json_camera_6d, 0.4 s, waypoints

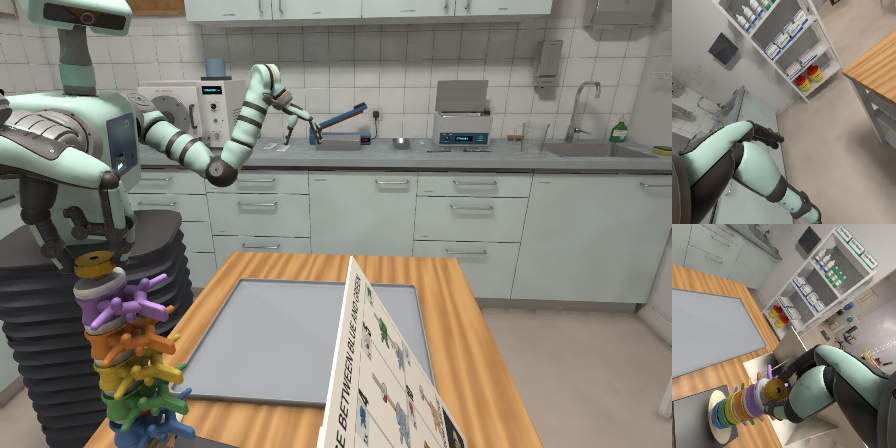R -204 28 321, 1 93 37, 97 -11 23, 15, tips 11 20 105, 15 58 106, 5 38 58. L -100 -247 1146, 1 93 37, -98 8 -17, 81, tips 13 10 103, 18 -89 104, 3 -90 105. Base. Camera 1305, -1 -93 -37
{"right": {"position": [-0.204, 0.028, 0.321], "rotation": [-0.256, -0.355, 0.899, 0.967, -0.106, 0.233], "gripper": 0.015, "thumb": [0.011, 0.020, 0.105], "index": [0.015, 0.058, 0.106], "middle": [0.005, 0.038, 0.058]}, "left": {"position": [-0.100, -0.247, 1.146], "rotation": [0.189, 0.366, -0.911, -0.982, 0.077, -0.172], "gripper": 0.081, "thumb": [0.013, 0.010, 0.103], "index": [0.018, -0.089, 0.104], "middle": [0.003, -0.090, 0.105]}, "base": [0.000, 0.000, 0.000]}

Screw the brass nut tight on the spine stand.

{"right": {"position": [-0.204, 0.027, 0.321], "rotation": [-0.255, -0.355, 0.899, 0.967, -0.106, 0.232], "gripper": 0.021, "thumb": [0.012, 0.016, 0.104], "index": [0.014, 0.062, 0.105], "middle": [0.005, 0.038, 0.057]}, "left": {"position": [-0.100, -0.247, 1.146], "rotation": [0.189, 0.366, -0.911, -0.982, 0.077, -0.172], "gripper": 0.081, "thumb": [0.013, 0.010, 0.103], "index": [0.018, -0.089, 0.104], "middle": [0.003, -0.090, 0.105]}, "base": [0.000, 0.000, 0.000]}
